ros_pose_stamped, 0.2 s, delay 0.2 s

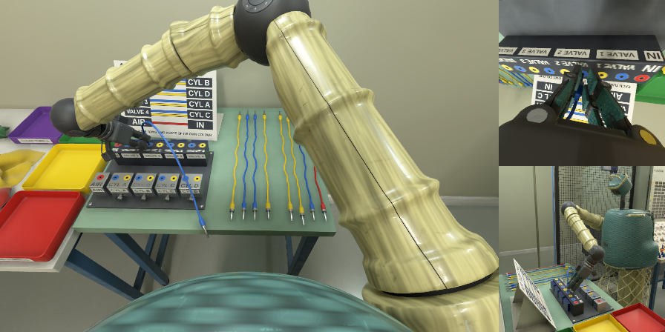R 674 365 936, 54 -20 -82, 34 94 0, 12. Camera 128 1 1450, 65 1 -76, 2 -100 0
pose: {position: {x: 0.6741, y: 0.3653, z: 0.9361}, orientation: {x: 0.164, y: 0.939, z: -0.052, w: 0.298}}
gripper: {position: 0.0124}

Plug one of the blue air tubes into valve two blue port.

pose: {position: {x: 0.6732, y: 0.3657, z: 0.9313}, orientation: {x: 0.168, y: 0.938, z: -0.054, w: 0.299}}
gripper: {position: 0.0001}
